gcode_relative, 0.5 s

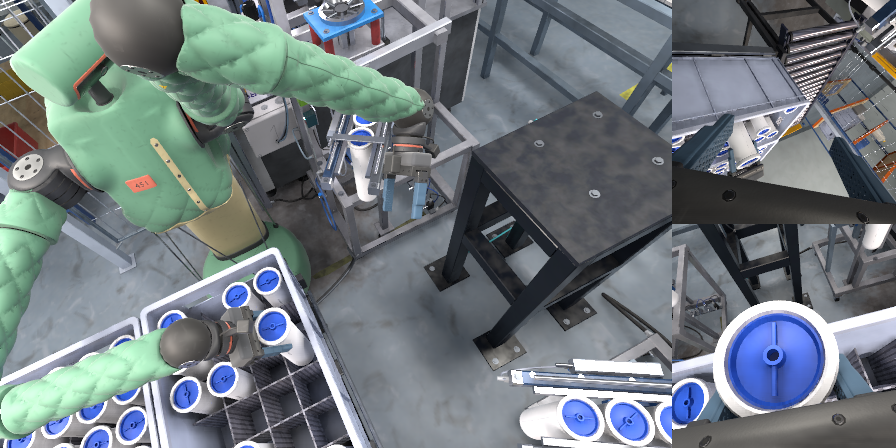R 666 142 987, 3 68 -73, 100 -5 0, 69. L 587 494 1102, 62 -48 -62, 76 20 61, 100. Camera 963 271 1792, -51 10 -85, 42 89 -14

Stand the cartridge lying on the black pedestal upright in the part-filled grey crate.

T1 G91 G1 X-0.6 Y-0.2 Z-118.7 A0.0 B0.0 C0.0 S59.1
T2 G91 G1 X0.4 Y-0.1 Z-0.2
